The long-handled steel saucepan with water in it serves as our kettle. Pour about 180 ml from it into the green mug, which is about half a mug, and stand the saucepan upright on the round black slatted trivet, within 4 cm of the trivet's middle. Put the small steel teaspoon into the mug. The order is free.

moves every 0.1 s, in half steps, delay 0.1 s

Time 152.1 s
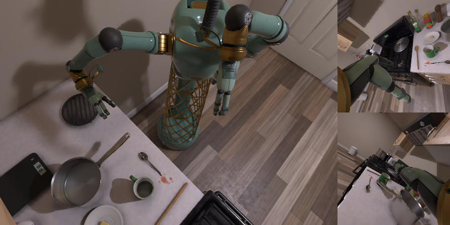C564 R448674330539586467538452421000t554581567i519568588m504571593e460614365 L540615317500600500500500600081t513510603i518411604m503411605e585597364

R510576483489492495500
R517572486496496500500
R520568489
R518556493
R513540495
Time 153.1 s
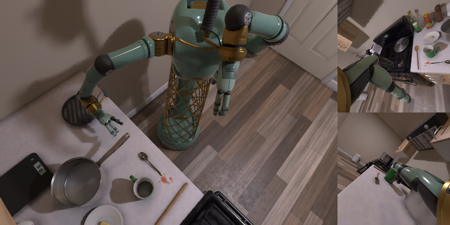C564 R452702323547581463542443429000t554581567i519568588m504571593e451638363 L539615317500600500500500600081t513510603i518411604m503411605e585597364

hold
hold
R506496505
hold
hold
hold
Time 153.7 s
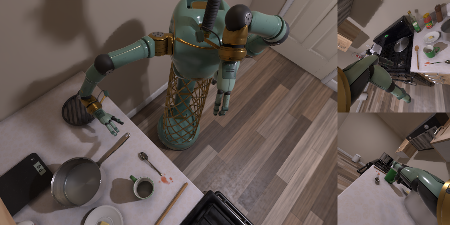C564 R452701324546581463542444429000t554581567i519568588m504571593e452637363 L540615317500600500500500600081t513510603i518411604m503411605e585597364

R512498497
R521498487
R528498482500502500500
R532498477500504500500
R534496478500508500500
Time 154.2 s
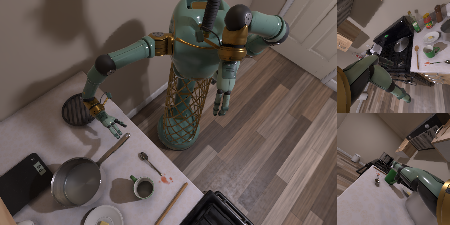C564 R456701320546581463542444429000t554581567i519568588m504571593e453636361 L540615317500600500500500600081t513510603i518411604m503411605e585597364

R533496480500514500500
R533498480500516500500
R533498480499516502500
R532498477499516502500
R530498476500516500500
